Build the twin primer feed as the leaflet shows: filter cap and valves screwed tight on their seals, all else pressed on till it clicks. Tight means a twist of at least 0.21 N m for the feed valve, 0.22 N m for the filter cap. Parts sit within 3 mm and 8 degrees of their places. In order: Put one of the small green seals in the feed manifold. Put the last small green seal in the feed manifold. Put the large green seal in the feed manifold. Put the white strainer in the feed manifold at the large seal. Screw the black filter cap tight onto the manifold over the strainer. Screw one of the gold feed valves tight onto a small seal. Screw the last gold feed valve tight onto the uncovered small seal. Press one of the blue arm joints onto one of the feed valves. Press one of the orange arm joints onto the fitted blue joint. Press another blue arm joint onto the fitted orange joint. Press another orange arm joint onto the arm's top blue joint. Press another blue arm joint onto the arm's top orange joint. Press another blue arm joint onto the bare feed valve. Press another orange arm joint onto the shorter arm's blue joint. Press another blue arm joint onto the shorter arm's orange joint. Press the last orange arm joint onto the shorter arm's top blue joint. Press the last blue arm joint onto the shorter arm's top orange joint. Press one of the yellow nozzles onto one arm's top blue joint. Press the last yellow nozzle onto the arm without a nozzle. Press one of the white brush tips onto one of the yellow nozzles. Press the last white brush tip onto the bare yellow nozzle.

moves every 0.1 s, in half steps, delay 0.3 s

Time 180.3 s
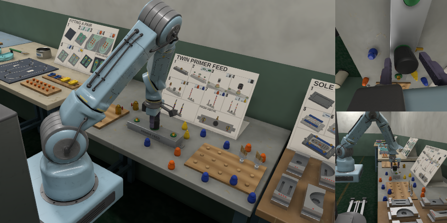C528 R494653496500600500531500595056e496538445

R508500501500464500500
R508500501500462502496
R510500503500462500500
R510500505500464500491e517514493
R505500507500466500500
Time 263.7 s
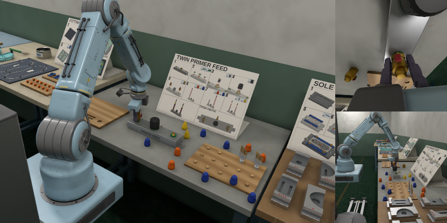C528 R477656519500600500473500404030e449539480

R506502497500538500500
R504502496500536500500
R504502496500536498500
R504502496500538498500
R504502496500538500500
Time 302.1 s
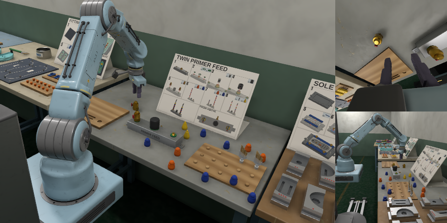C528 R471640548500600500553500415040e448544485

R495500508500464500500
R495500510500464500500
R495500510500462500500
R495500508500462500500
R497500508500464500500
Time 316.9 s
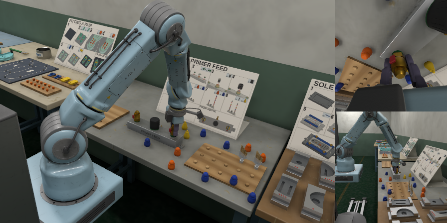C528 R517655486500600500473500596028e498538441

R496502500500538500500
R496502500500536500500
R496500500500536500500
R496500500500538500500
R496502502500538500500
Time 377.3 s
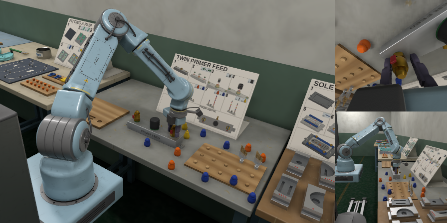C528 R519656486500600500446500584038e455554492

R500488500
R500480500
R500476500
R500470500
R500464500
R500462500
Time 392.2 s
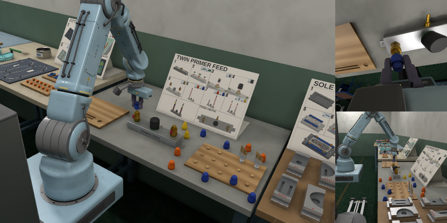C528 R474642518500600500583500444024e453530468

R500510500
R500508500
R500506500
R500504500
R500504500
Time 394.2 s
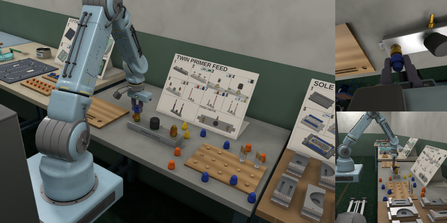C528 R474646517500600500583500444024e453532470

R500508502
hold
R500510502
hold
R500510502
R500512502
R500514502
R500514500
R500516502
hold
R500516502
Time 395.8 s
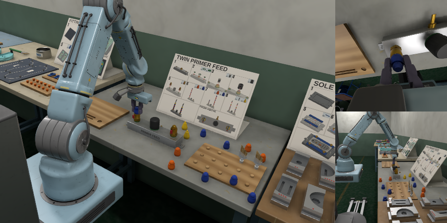C528 R474648517501600500583500444024e454532471

hold
hold
hold
hold
hold
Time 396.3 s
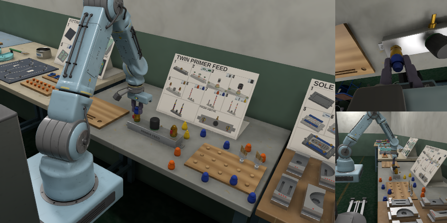C528 R474648517500600500583500444024e454532471

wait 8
R500498502
hold
hold
hold
hold
R500496502
hold
hold
hold
hold
hold
R500500500
hold
hold
hold
R500500500500500500515
R500500500500500500514
hold
hold
R500500500
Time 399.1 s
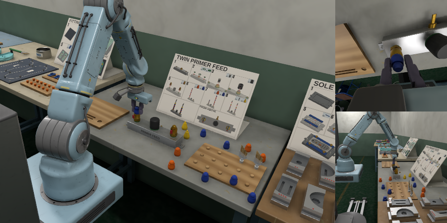C528 R474648517500600500583500444037e454532471

R498498502
R498496504
hold
hold
R500488500
R500476500
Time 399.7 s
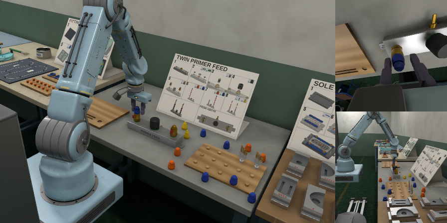C528 R474647518500600500583500444038e454532471

R500462498
R504454496
R518452482500502500500
R533460465500508500500
R547476448500516502500
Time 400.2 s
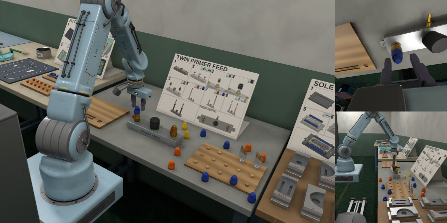C528 R474641518500600500583500444038e453530468

R556494441500520502500
R560500437498522500500
R562500435498524500500
R562500437500524500500
R562500439500524500500
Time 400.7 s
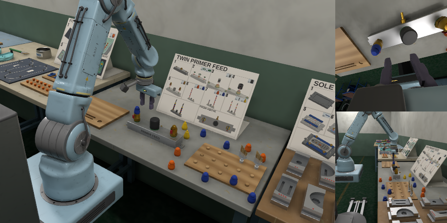C528 R485634506500600500575501434038e455524458

R562500437500524500500
R562500437500524500500
R560500437500524500500
R562502437500524498500
R560510439500524498500
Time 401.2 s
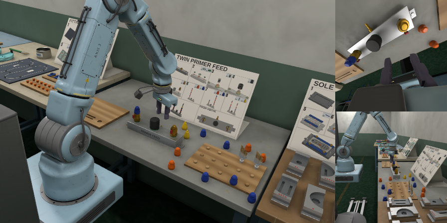C528 R502634489500600500559501419038e462523451

R553524445498522500500
R535548465498518500500
R515568487500512500500
R502568498
R500556500
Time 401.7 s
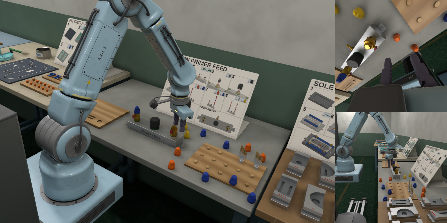C528 R518640472500600500538500408038e472525449

R500540502
R500528502
R498514500
hold
R500500500
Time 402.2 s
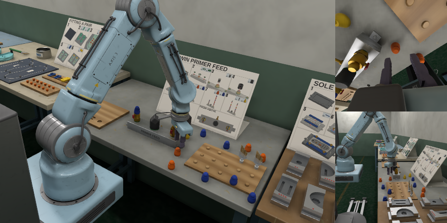C528 R519653472500600500536500407038e480532454

hold
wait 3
R500504502
R500508502
R500514504
R500518504
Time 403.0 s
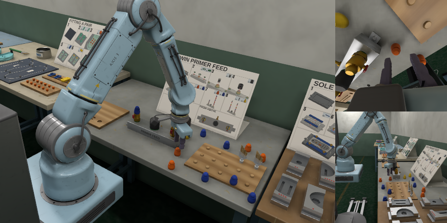C528 R519654472500600500536500407038e481533454

R500522502
R500524500
R500524500
R500522500
R500522500
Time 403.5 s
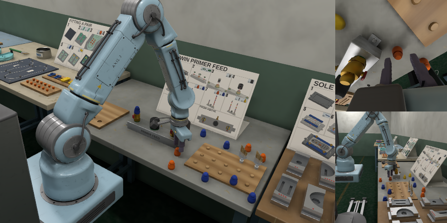C528 R518660473500600500536500407038e484536457

R502520500
R502516500
R500510500
hold
R500502500
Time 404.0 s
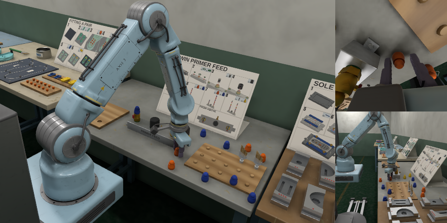C528 R519665473500600500536500407038e487539458

hold
hold
R500500500500500500491
hold
hold
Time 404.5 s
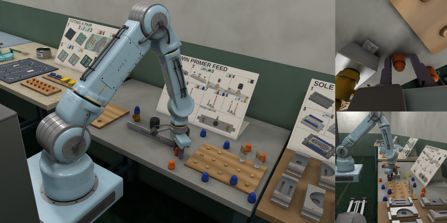C528 R519666473500600500536500407038e489540459

hold
R500500500500500500483
hold
hold
hold
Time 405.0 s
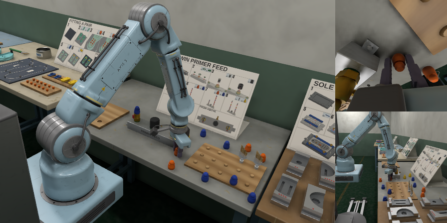C528 R519666473500600500536500407026e489540459

hold
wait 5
R500488500
R500476500
R500460500
R500448500
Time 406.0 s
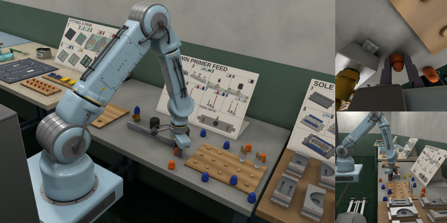C528 R519666473500600500536500407025e488540459

R500434498500496500500
R500422498500492500500
R500416498500486500500
R496414502500480500500
R478428520500476500500
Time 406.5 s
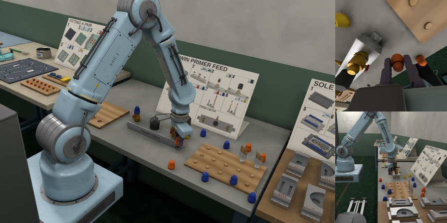C528 R519649473500600500539500408025e478530453

R460448541500474500500
R447476555498476502500
R440492561500476502500
R436500565500476500500
R434500564500476500500
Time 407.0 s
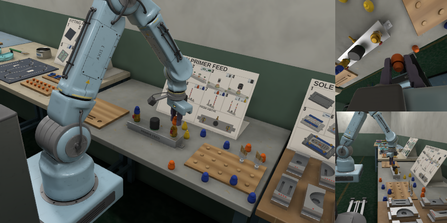C528 R511633480500600500558500418025e466522447

R434498566500476500500
R438496565500476500500
R438496565500476500500
R438496565502478500500
R440498561502484500500
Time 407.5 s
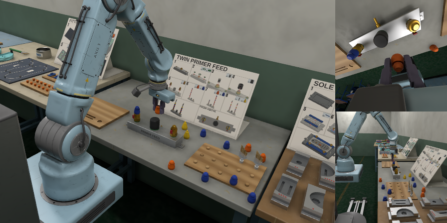C528 R495632496500600500573500432025e460522451

R445498557500490500500
R451500552500494502500
R460504543
R476510526
R487516513
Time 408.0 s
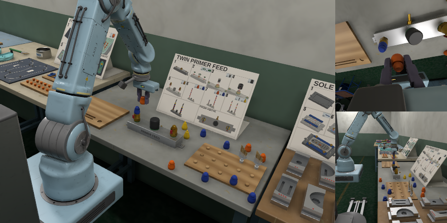C528 R478632514500600500583500445025e453525460

R498512504
hold
hold
hold
hold
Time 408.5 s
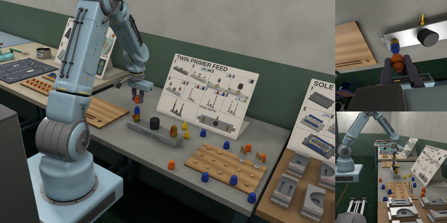C528 R474634517500600500583501445025e452526463

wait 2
R500502500
R500506502
R500510502
R498510502
R498510500
R500510500
R500510500
R500510502
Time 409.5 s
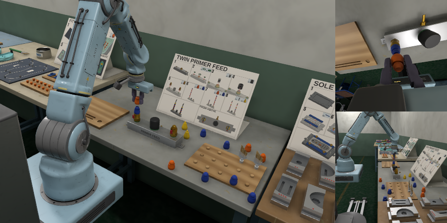C528 R474636518500600501583501445025e453527464

R500508502
R500508500
R500508500
R500508500
hold
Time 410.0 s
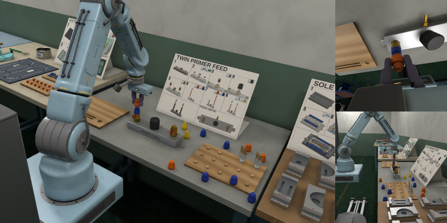C528 R474638518500600500583501445025e453528465

R500504500
R500504500
R500500500
hold
hold
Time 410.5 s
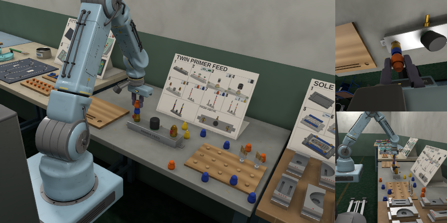C528 R474640518500600500583501444025e453529466

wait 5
R500502500
R500504500
hold
R500506500
R500508500
hold
R500508500
hold
R500508500
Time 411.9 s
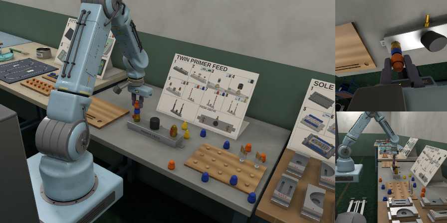C528 R474640518500600500583500445025e453529467

R500510500
hold
R500510502
R500512502
R500514500500500500500
hold
R500514500
hold
R500514500
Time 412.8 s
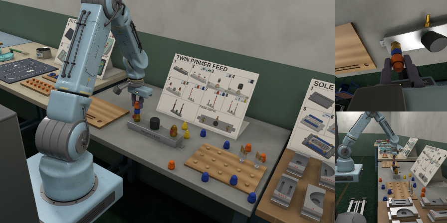C528 R474641518500600500583500444026e453530467

R500516500
hold
R500514500
R500514500
R500516502
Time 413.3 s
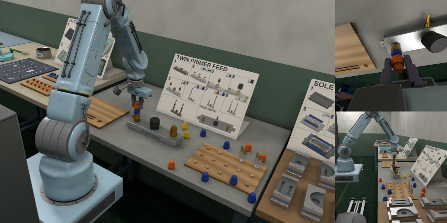C528 R474642518501600500583500444026e453530468

R500516502
R500516500
hold
hold
hold
